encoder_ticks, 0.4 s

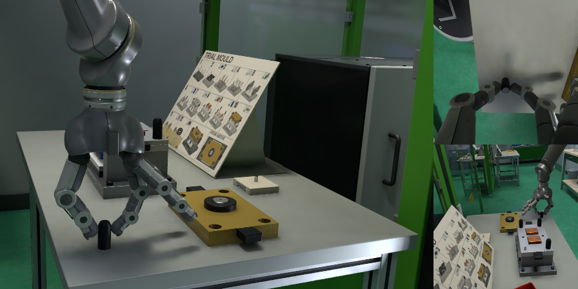R joints 63 47 3 102 -13 36 -56, 325 -478 41, 0 0 -100, 98 -19 0, 18, tips 0 -22 176, 30 124 157, 0 20 178, -30 125 157. Torso joints 810. Camera 41 -1190 340, 55 81 -22, 83 -55 5
2769,2578,2082,3210,1896,2461,1409,18,0,-22,176,30,124,157,0,20,178,-30,125,157,810

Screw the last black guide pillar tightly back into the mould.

2769,2572,2082,3212,1896,2466,1409,0,0,-11,171,30,120,161,0,4,171,-30,119,161,810
